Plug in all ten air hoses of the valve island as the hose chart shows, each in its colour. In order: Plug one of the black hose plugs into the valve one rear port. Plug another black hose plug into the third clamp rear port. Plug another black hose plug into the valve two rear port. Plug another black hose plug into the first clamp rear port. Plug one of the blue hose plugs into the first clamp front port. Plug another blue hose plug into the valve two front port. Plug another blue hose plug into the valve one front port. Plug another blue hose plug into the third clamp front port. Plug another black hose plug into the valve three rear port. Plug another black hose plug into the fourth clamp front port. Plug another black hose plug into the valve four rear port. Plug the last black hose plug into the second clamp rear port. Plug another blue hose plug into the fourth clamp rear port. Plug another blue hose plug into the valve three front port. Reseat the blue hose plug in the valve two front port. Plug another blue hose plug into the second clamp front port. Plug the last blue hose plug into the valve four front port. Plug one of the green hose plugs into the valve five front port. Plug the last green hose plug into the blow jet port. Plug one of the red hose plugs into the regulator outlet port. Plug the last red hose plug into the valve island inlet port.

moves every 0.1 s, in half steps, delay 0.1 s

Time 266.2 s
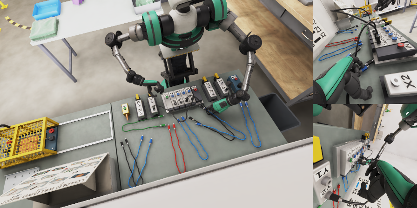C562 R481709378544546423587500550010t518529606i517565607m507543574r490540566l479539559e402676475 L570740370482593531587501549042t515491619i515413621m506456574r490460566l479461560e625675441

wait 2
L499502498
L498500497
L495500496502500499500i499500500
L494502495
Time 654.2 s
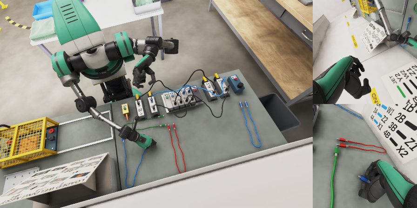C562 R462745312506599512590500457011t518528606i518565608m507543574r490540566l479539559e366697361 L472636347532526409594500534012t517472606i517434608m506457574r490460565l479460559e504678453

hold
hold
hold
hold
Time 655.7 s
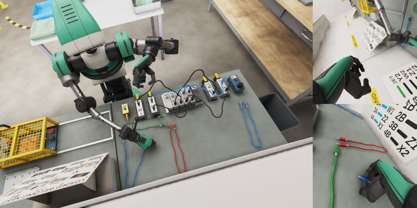C562 R462746312506599513590500457003t518533605i518558607m507543573r490540565l479539559e366697361 L473636347532526409594500534012t517472606i517434608m506457574r490460565l479460559e504679453

Rt501516492i502486493m500500497r500500497l501501497
Rm500500497r500500497
Rt502516491m500500497l500500498
Ri501486492m500500497r500500497l500500498
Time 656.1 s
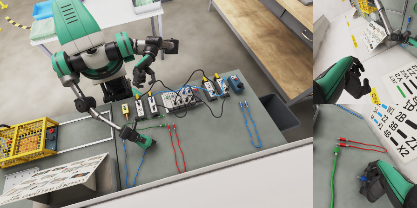C562 R462745312506599513590500457001t517534606i520558607m507544569r490540562l479540555e366697361 L473636348532526409594500534012t517472606i517434608m506457574r490460565l479460559e504679453

Rm500500497l500500498
R498498501500498500500
R498492501500494500500m500500497r500501497l500501498
R493490505499486498500e494490495
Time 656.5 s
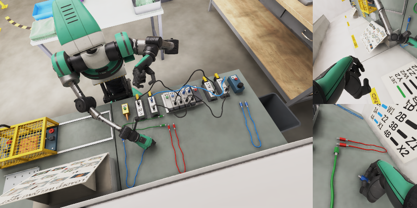C562 R461745312506599513591500458001t518535606i518558607m507544566r491540559l479540553e366696360 L473636347532526409594500534012t517472606i517434608m506457574r490460565l479460559e504679453

R485490510499476498500
R471494515500468500500m500501498r499501499l500501499e470498482
R460498523501466502500
R454498522500464500500
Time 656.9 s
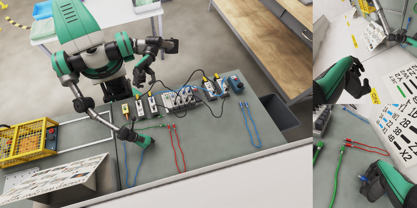C562 R458744314504599513597500474001t518535606i518558607m507544563r490541557l479541551e361696357 L472636348532526409594500534012t517472606i517434608m506457574r490460565l479460559e504679453

R454498525500464500500r500502499
R453498523500464500500e465508488
R454498522503464501500
R454500518503464501500
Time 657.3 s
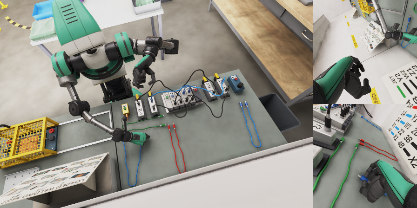C562 R448744319501599513600500498001t518535606i518558607m507545563r490543556l478542551e353699355 L473636347532526409594500533012t517472606i517434608m506457574r490460565l479460559e504678453

R454502518503466501500
R455500516500466500500
R460500516500464500500
R466500514500466500500
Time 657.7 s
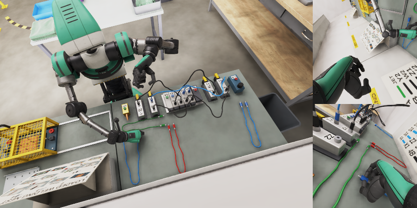C562 R439744322498599513597500522001t518535606i518558607m507545563r490543556l478542551e348701354 L473637347532526409594500533012t517472606i517434608m506457574r490460565l479460559e504678453

R476500507501470502500
R486502505501478502500
R494506502501486502500
R498508501
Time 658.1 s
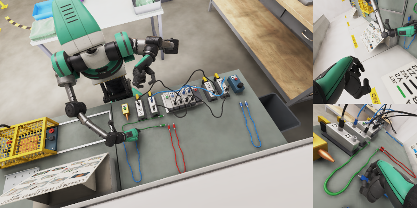C562 R435744324495599512592500540001t518535606i518558607m507545563r490543556l478542551e350700354 L473636347532526409594500534012t517472606i517434608m506457574r490460565l479460559e504678453

hold
R500500500500500500500
hold
hold
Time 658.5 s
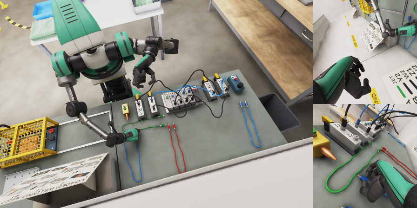C562 R435745324494599513591500542001t518535606i518558607m507545563r490543556l478542551e350700354 L472636347532526409594500534012t517472606i517434608m506457574r490460565l479460559e504678453

Rt501509496i502492496
Rt500501500i500499500
Rt500499500i500501500
Rt500498500i499502500
Rt500497500i500502500
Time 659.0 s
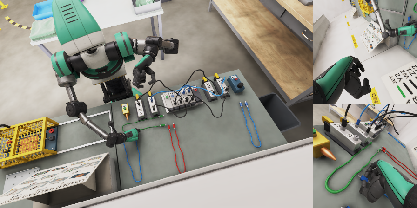C562 R435745324494599512591500542003t518534606i518559608m507545563r490543556l478542551e350699354 L472636347532526409594500534012t517472606i517434608m506457574r490460565l479460559e504678453

Rt500497501i499503500
Rt499494501i499506500m500499504r500499502l500499502
Rt499497500m500499506r500498506l501497503
Rr500499505l500498505
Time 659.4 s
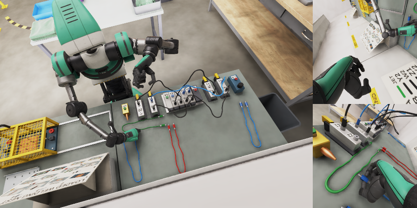C562 R435745324494599512591500542010t518529607i518564608m507544564r490542557l478541552e350700354 L473636347532526409594500534012t517472606i517434608m506457574r490460565l479460559e504678453

Rm500500506r500499503l500499503
R500496500m500500506r500500502l500500502
R500490500r500500502l500500502
R500482500r500500502
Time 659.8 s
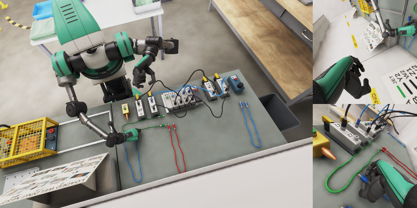C562 R435745324494599512591500542011t517528606i517566608m507543572r490541562l478539556e350699354 L473636347532526409594500534012t517472606i517434608m506457574r490460565l479460559e504678453

R500474500r500500502
R494470499503504501500r500500502l501500502
R482470498507510503500r500500502
R467476494509516503500
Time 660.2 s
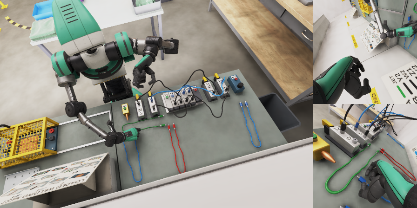C562 R434740323494599514592500540011t517528606i517566608m507543574r490541564l479539558e348698353 L473636347532526409594500534012t517472606i517434608m506457574r490460565l479460559e504678453

R453484491512518504500r500499501l500500501
R443492488512518504500r500499501e442508489
R441498485511518505500
R447502480509514503500
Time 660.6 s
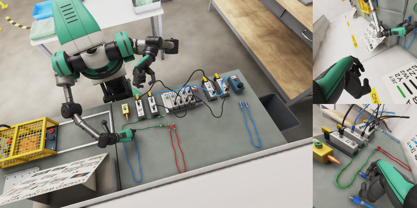C562 R425737322494597522596500529011t517528606i517566608m507543574r490540566l479539559e338700351 L472636347532526409594500533012t517472606i517434608m506457574r490460565l479460559e504678453

R458510478506508501500
R469514480
R480514485
R488508489
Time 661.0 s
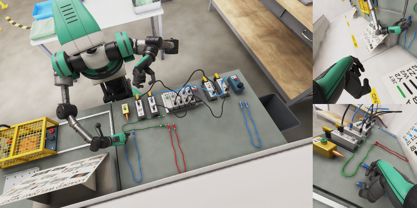C562 R417739318494597525597500523011t517528606i517566608m507543574r490540566l479539559e334701351 L473636347532526409594500534012t517472606i517434608m506457574r490460565l479460559e504678453

hold
hold
hold
R500502500
R500506500
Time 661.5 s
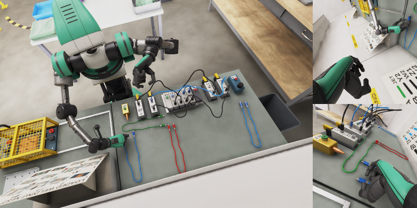C562 R416740317494597525597500523011t517528606i517566608m507543574r490540566l479539559e334701351 L473636347532526409594500534012t517472606i517434608m506457574r490460565l479460559e504678453

R500512500
R500512500500498500500
R497512499
R497512499
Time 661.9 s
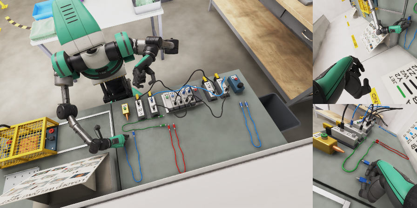C562 R416742317494597525597500524011t517528606i517566608m507543574r490540566l479539559e334702351 L472636347532526409594500534012t517472606i517434608m506457574r490460565l479460559e504678453

R497512499
R500510500
R500510500
R500510500
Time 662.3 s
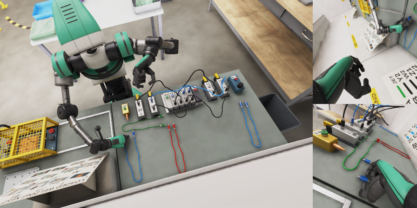C562 R415745316494597525597500524011t517528606i517566608m507543574r490540566l479539559e334703351 L472636347532526409594500534012t517472606i517434608m506457574r490460565l479460559e504678453

hold
hold
hold
Rt500503500i500497500
R499498498t500505500i500495500
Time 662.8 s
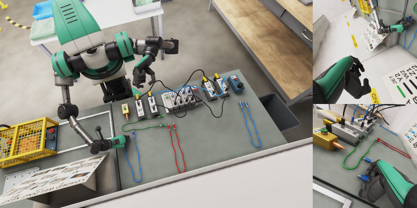C562 R415746316494597525597500524011t517529606i517565608m507543574r490540566l479539559e334703352 L473636347532526409594500534012t517472606i517434608m506457574r490460565l479460559e504678453

hold
Ri500495500
Ri500495500
Rt500499499i500497499
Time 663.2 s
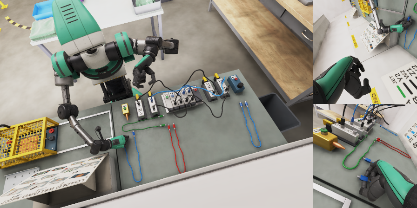C562 R415745316494597525597500524004t517533607i518560608m507543574r490540566l479539559e334703351 L473636347532526409594500534012t517472606i517434608m506457574r490460565l479460559e504678453

Rt501506496i502492495m500500498r500500498l500500498
Rt502513493i503488492m500500497r500500497
Rt502515492i503487492m500500497l501500497
R498498501t502516492i502486493m500500497r500500497
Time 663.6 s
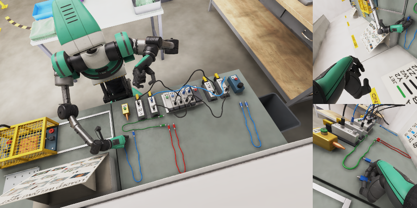C562 R415746316494597525597500524002t518534606i520558607m507543571r490540564l479539557e334703351 L473636347532526409594500534012t517472606i517434608m506457574r490460565l479460559e504678453

Rm500500497r500500497l501501497
Ri502485492m500500497
R500500500i503485491m500500497r500500497l500500498
Rm500500497r500500497l500500498
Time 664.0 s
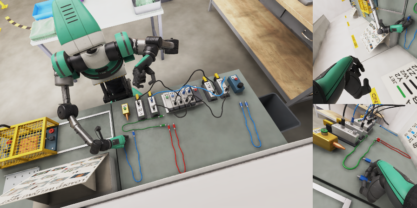C562 R415745316494597525597500524001t518534606i519558608m507544567r490540561l479540554e334703351 L473636347532526409594500534012t517472606i517434608m506457574r490460565l479460559e504678453

hold
Rm500500497r500501498l500501498
hold
hold
R500492500m500501499r499501499l500501499e506500505 L498492501
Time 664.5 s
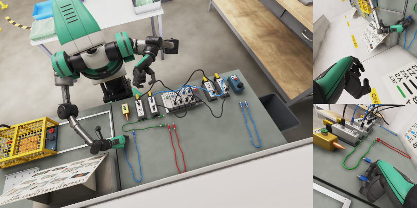C562 R415745316494597525597500524001t518534606i518558608m507544564r491541558l479541552e334703351 L473636347532526409594500534012t517472606i517434608m506457574r490460565l479460559e504678453

R500476500498500501500e517498517 L498476504e495500482
R500458500e529486528 L497458507e488496469
R499454503r500501499e534472532 L498454504e486490469
R499464503500500500500e535468529 L500464500e486484480
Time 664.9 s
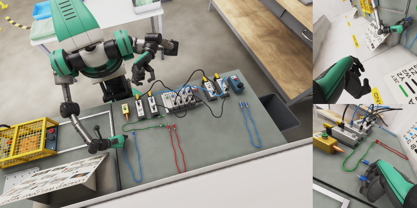C562 R415738316494597524597500524002t518534606i518558608m507544563r490542557l478541551e339700356 L472629348532526409594500533012t517472606i517434608m506457574r490460565l479460559e502677448

Re532484524 L502484496e489496484
R500502500 L501500494
R500506500501500502500
L501500497
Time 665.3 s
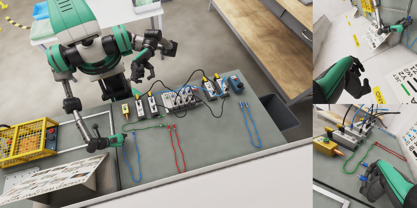C562 R415737316494597525597500524002t518535606i518558608m507544563r490542556l478541551e343698359 L472628347532526409594500533012t517472606i517434608m506457574r490460565l479460559e501677446

hold
hold
hold
R504498499 B500499500
